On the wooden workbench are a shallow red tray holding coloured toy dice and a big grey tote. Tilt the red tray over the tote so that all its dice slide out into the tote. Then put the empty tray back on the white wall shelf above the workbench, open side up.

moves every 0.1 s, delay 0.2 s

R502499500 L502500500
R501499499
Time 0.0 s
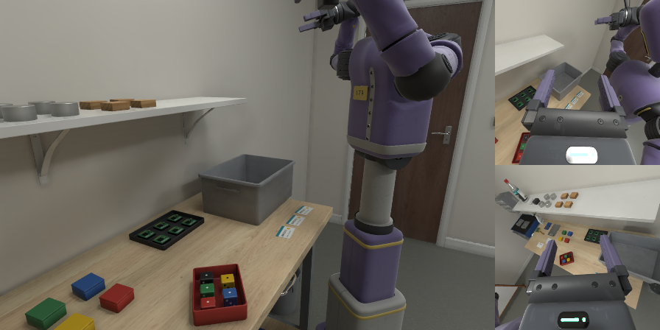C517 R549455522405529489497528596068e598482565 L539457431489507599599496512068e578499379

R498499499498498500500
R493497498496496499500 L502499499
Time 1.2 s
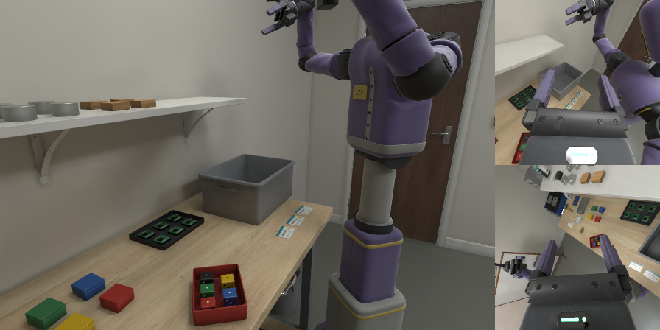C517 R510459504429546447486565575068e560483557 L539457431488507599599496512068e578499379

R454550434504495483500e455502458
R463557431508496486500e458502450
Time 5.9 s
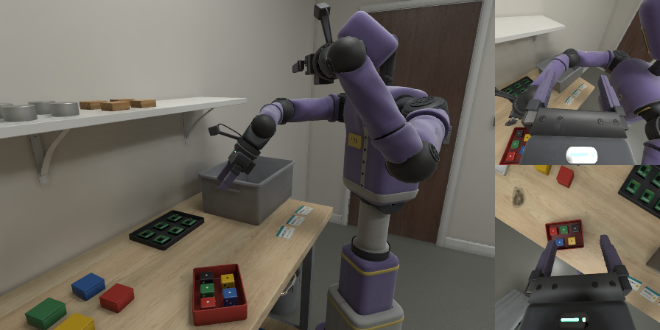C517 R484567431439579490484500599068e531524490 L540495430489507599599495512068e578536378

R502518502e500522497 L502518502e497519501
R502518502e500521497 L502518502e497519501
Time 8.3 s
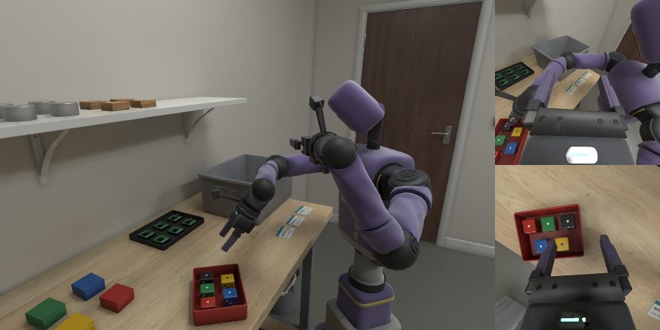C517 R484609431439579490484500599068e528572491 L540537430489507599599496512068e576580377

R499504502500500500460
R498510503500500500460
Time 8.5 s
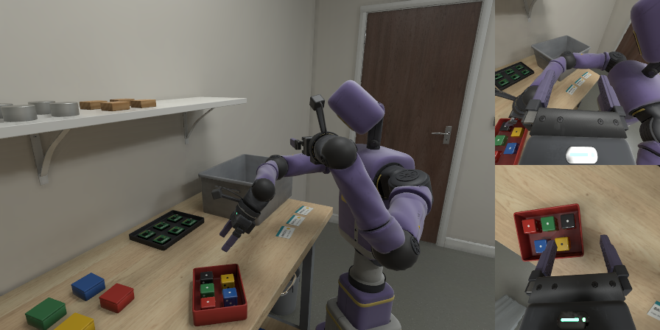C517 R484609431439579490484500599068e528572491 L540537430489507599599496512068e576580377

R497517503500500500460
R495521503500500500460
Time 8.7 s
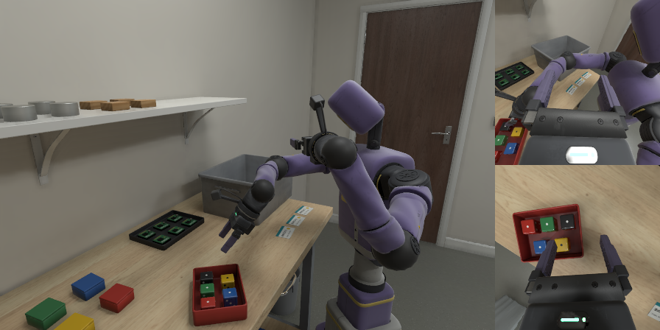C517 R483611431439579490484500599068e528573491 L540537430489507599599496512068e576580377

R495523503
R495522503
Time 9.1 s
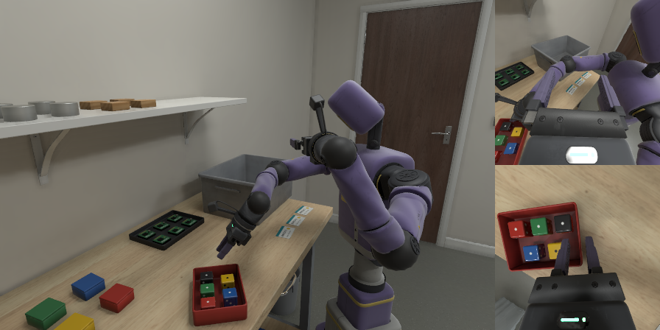C517 R481620432439579490484500599023e528577490 L540537430489507599599496512068e576580377

R499520502
R499517501
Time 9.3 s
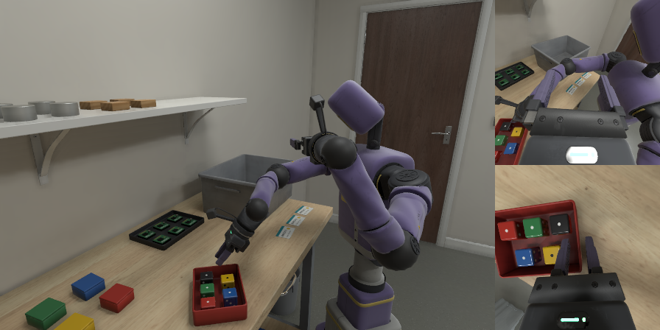C517 R480625432439579490484500599023e529580489 L540537430489507599599496512068e576580377

R499513501
R501509502
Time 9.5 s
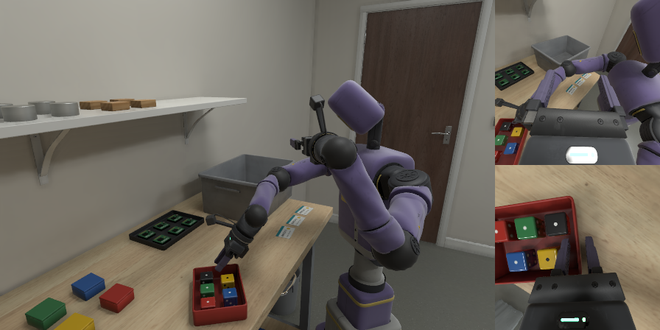C517 R479630432439579490484500599023e530582488 L540537430489507599599496512068e576580377

R502504502
hold
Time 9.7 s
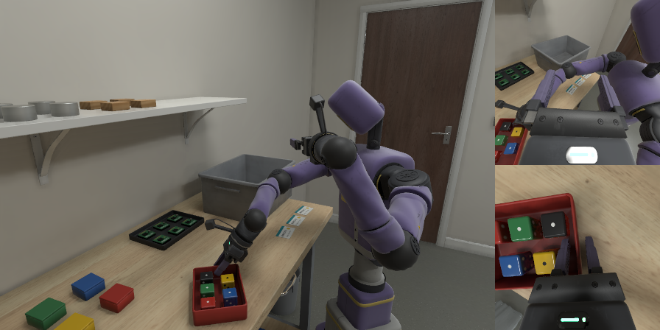C517 R479633431439579490484500599023e530584487 L540537430489507599599496512068e576580377

hold
R501499502500500500476
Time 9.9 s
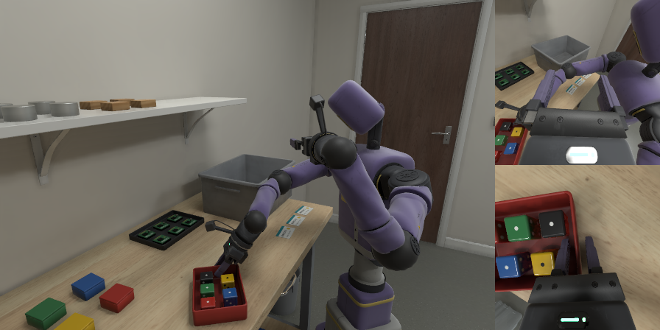C517 R479633431439579490484500599023e531584487 L540537430489507599599496512068e576580377

hold
hold
hold
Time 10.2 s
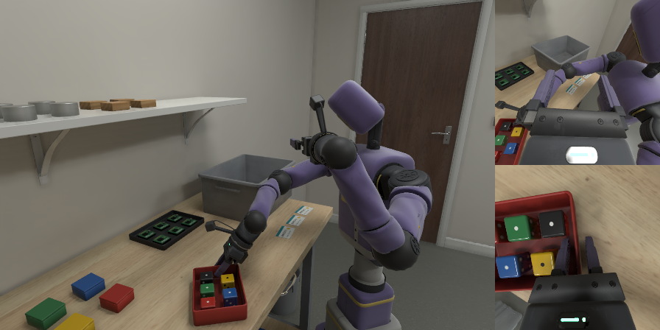C517 R478633432439579490484500599012e531584487 L540537430489507599599496512068e576580377

hold
hold
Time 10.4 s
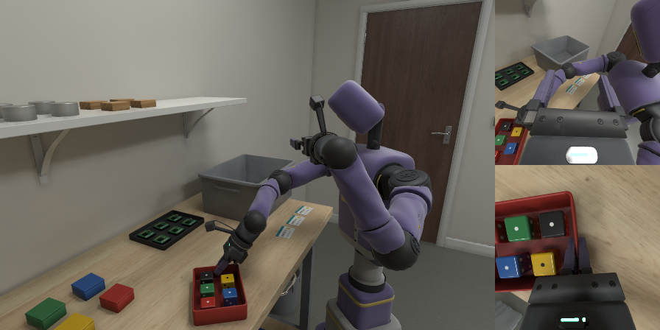C517 R478633431439579490484500599003e531584487 L540537430489507599599496512068e576580377

R502492502
R502484503
R503474505
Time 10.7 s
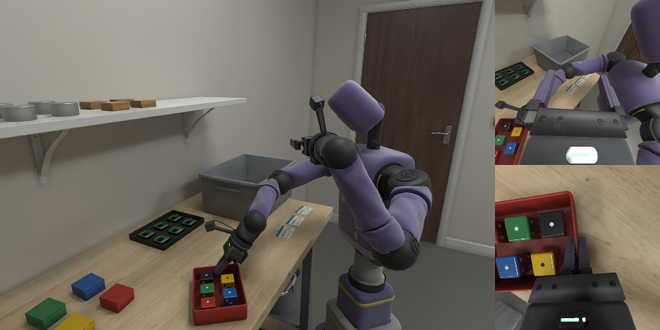C517 R478633431439579490484500599003e531584487 L540537430489507599599496512068e576580377

R504464508
R506457516498501500500
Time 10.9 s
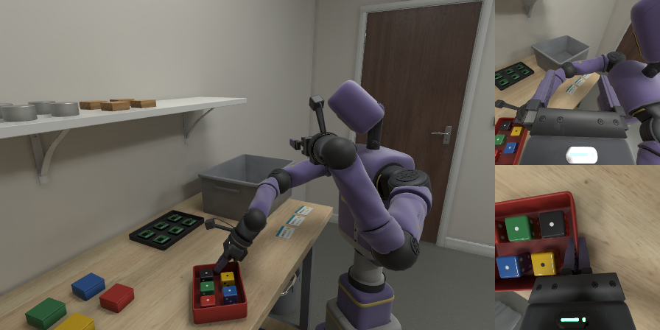C517 R478631432440579491484499599003e530583488 L540537430489507599599495512068e576580377

R508454524499502500500
R510457531499504500500
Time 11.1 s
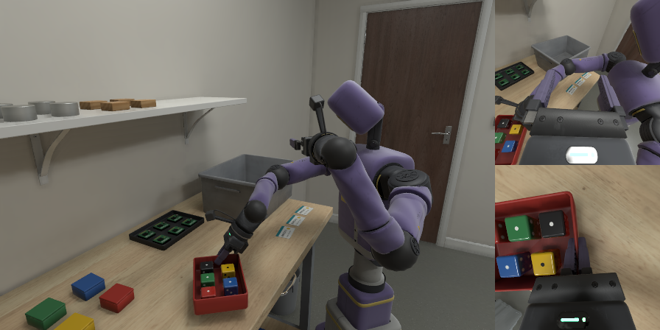C517 R479624433439579491483499599003e528579491 L540537430489507599599496512068e576580377

R511460536499504500500
R512463539499504500500
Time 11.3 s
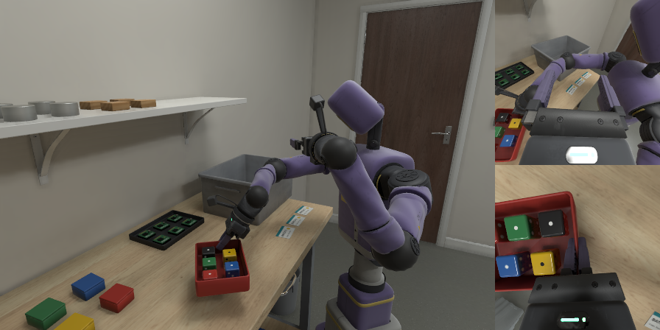C517 R481612440439579492485499599003e526573500 L540537430489507599599496512068e576580377

R513466540499505500500
R513467541499505500500
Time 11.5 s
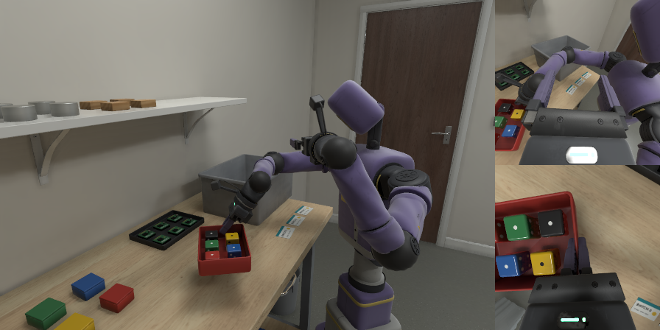C517 R483606446439579493487499599003e526571504 L540537430489507599599496512068e576580377

R513468542499505500500
R514469544499505501500
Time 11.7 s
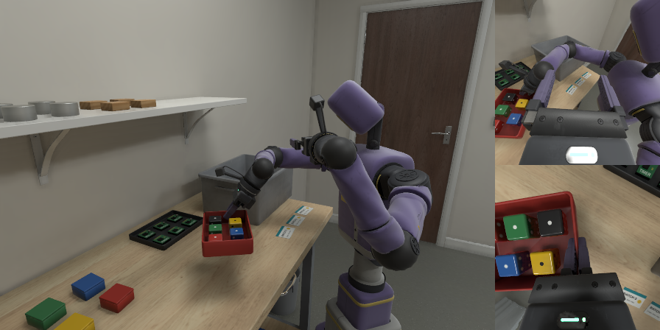C517 R486597457439579495491499600003e527566516 L540537430489507599599496512068e576580377

R514472544499505501500e514487534
R515475546499505500500
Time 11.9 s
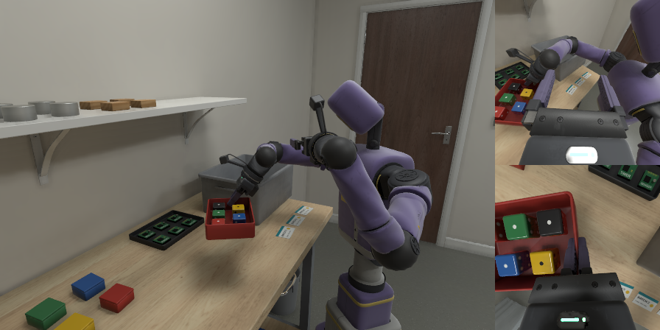C517 R489590466439579497494499600003e529564524 L540537430489507599599496512068e576580377

R515479548499505500500
R515483549499505500500
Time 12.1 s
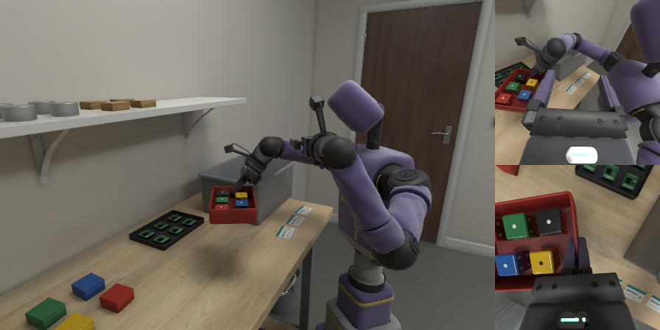C517 R491586473438579499496499600003e531562528 L540537431489507599599496512068e576580377

R515487547499505500500
R513491539
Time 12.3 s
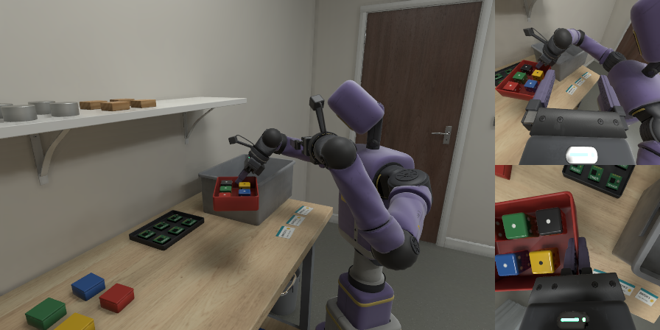C517 R494582483439579501500499600003e536561536 L540537431489507599599496512068e576580377

R510494529499503501500
R506497515
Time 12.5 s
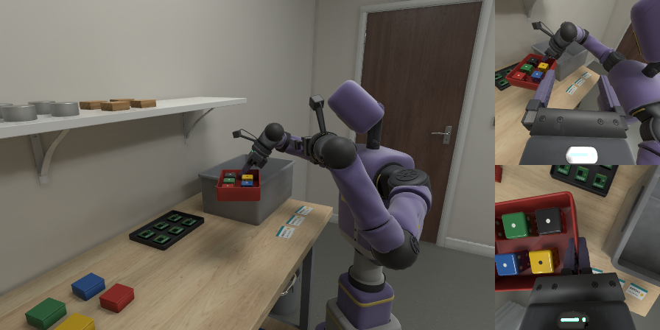C517 R497579496439579503503499600003e544561546 L540537431489507599599496512068e576580377

hold
hold
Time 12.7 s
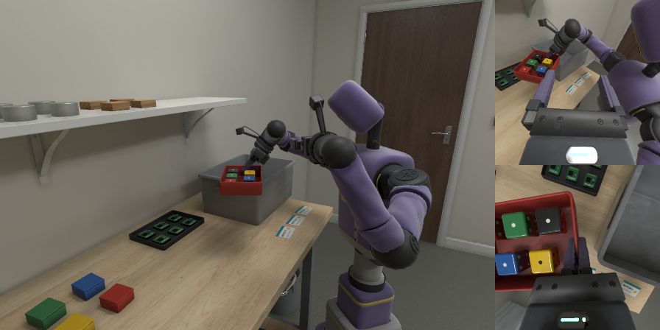C517 R499578502439579504505499600003e546562549 L540537431489507599599496512068e576580377

hold
hold
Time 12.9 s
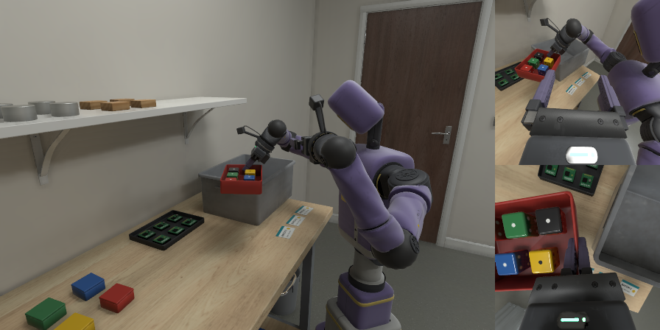C517 R499578502439579504505499600003e546562549 L540537431489507599599496512068e576580377

R502497500498500501500
R504497506
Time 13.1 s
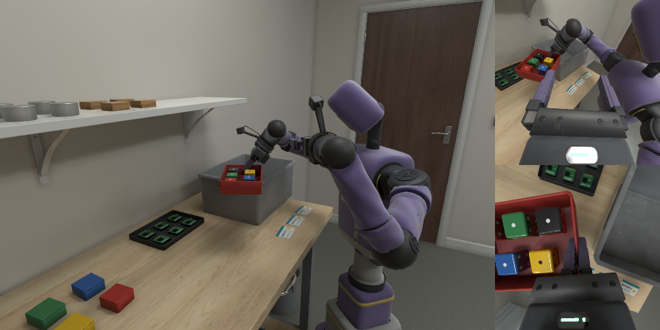C517 R499578502439579504505499600003e546562549 L539537431489507599599495512068e576580377

R507498516498501500500
R511498529498503500500
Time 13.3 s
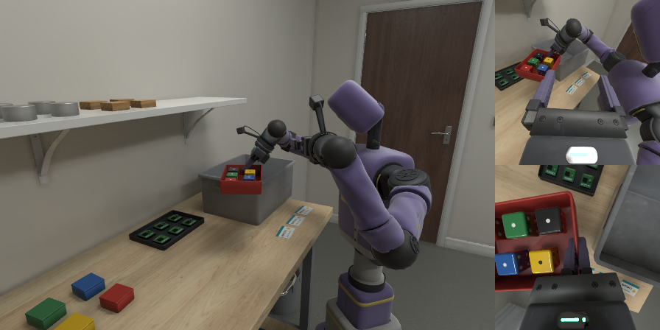C517 R499578502439579504505499600003e546562549 L540537431489507599599496512068e576580377

R514497543499504501500
R517497550499505501500
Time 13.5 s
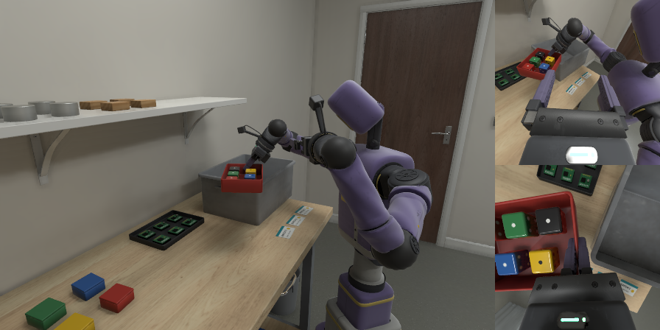C517 R500578505439579504506500600003e549562551 L540537431489507599599496512068e576580377

R518497552499505500500
R517497552499505500500
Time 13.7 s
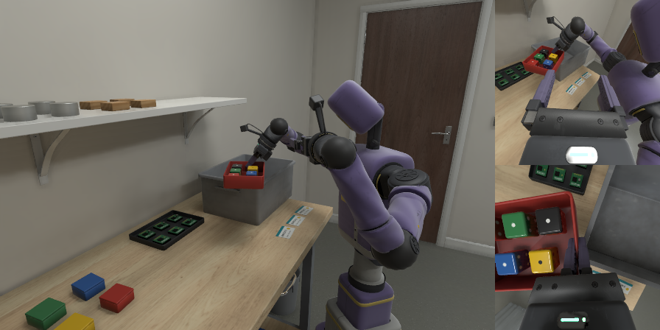C517 R503578517439579505509500600003e562565559 L540537431489507599599496512068e576580377

R516497552499505501500
R517497551499505501500e535511507
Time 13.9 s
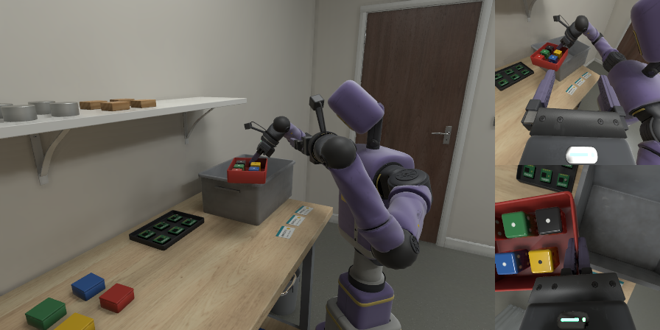C517 R506578526439579507511500599003e567566561 L540537431489507599599496512068e576580377

R518497551499505501500e529512502
R517497551499505501500
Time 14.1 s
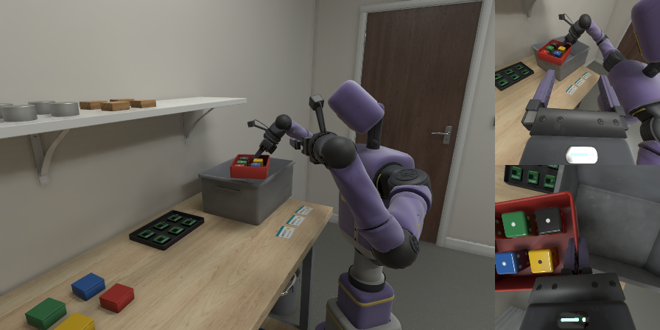C517 R510577541439579509516501599003e580569564 L540537431489507599599495512068e576580377

R517497552499505501500
R517497552499505501500
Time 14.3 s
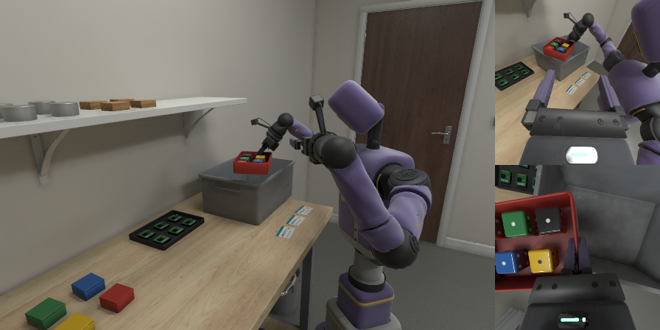C517 R513577552440579511519501598003e587571564 L540537431489507599599496512068e576580377

R518496551499505501500
R518496551500505501500e506503499
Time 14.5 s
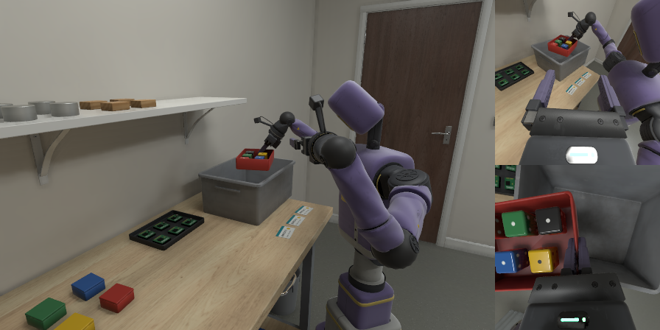C517 R516577564440579512522501598003e591572564 L540537431489507599599496512068e576580377

R517497551500505500500e501501500
R516495550502505498500e495496501
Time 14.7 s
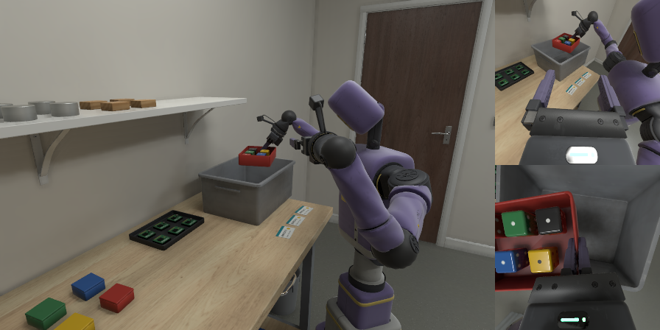C517 R520577575440579514525502597003e593573564 L540537431489507599599496512068e576580377

R516491549505505496500e489492503
R513488540508504493500
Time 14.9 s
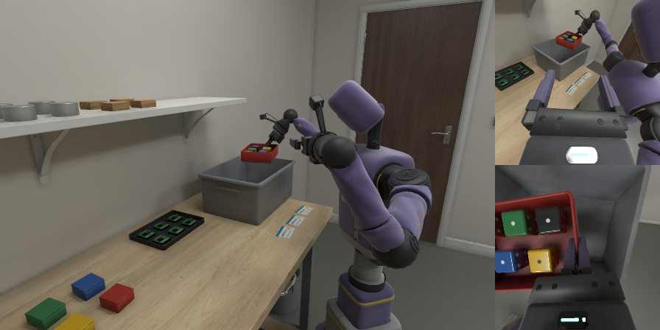C517 R523576587442580517528500596003e592572564 L540537431489507599599496512068e576580377

R508487524511502489500
R503486510513501488500
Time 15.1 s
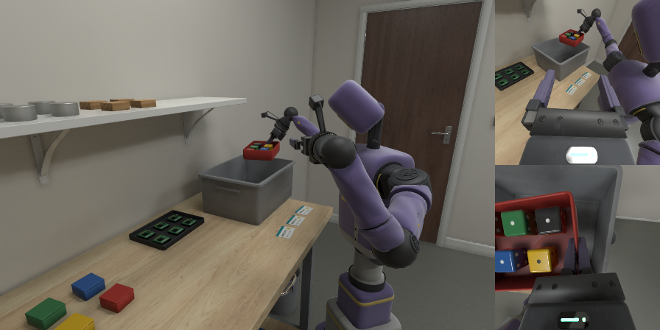C517 R525575595445581521530496595003e591571564 L540537431489507599599495512068e576580377

R499486501513500488500
R498486496512500488500
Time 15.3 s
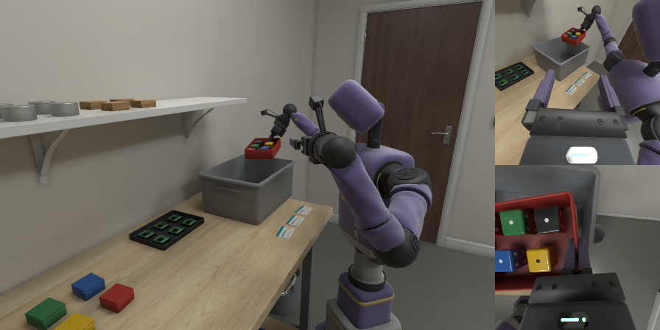C517 R527572602454583531531482593003e586567564 L540537431489507599599495512068e576580377

R497487494512500488500
R497488494512500488500
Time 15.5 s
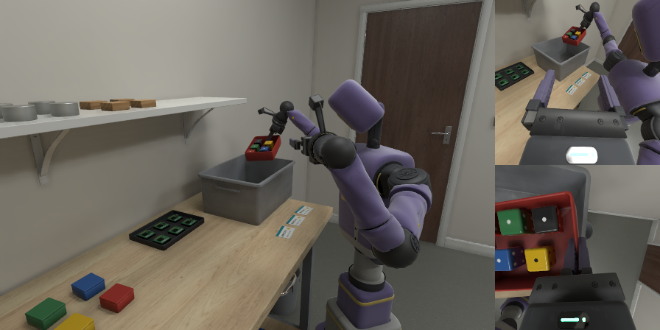C517 R526569602463583541529469591003e583565564 L540537431489507599599495512068e576580377

R496489494511500488500
R496489493511500488500e479501496
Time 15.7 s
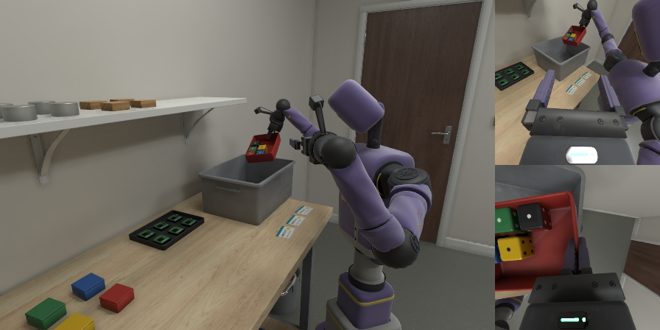C517 R525567601471582549525457587003e580564564 L540537431489507599599495512068e576580377

R495489492512500488500e478503495
R495490492511500489500e482502495
